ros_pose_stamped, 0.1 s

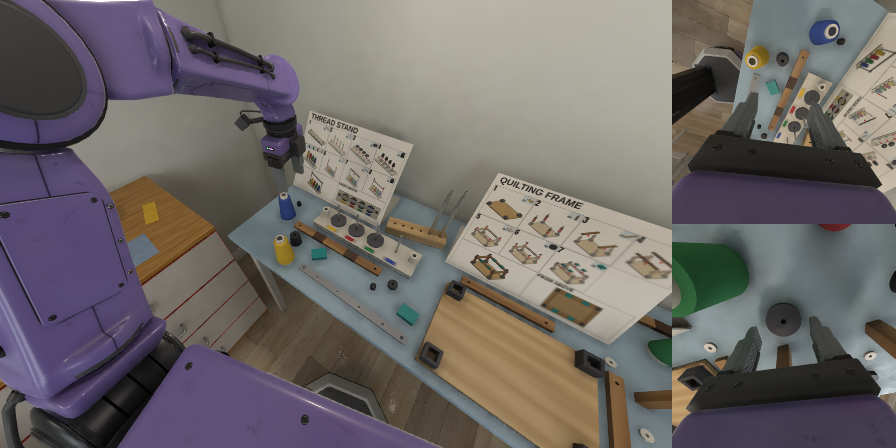R 392 -731 852, 0 0 -100, -42 -91 0, 68. L 520 280 1082, 0 0 -100, 100 -9 0, 69. Base. Camera 123 24 1441, 61 21 -76, 32 -95 0
right_pose: {position: {x: 0.3919, y: -0.7314, z: 0.8517}, orientation: {x: 0.976, y: -0.218, z: -0.001, w: 0.000}}
right_gripper: {position: 0.0682}
left_pose: {position: {x: 0.5197, y: 0.2797, z: 1.0822}, orientation: {x: -0.737, y: -0.675, z: -0.001, w: 0.001}}
left_gripper: {position: 0.0692}
base: {forward: 0.0000, left: 0.0000, turn_left: 0.000}

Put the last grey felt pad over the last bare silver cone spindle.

right_pose: {position: {x: 0.3914, y: -0.7329, z: 0.8296}, orientation: {x: 0.976, y: -0.218, z: 0.000, w: 0.000}}
left_pose: {position: {x: 0.5198, y: 0.2797, z: 1.0821}, orientation: {x: -0.737, y: -0.676, z: -0.001, w: 0.001}}
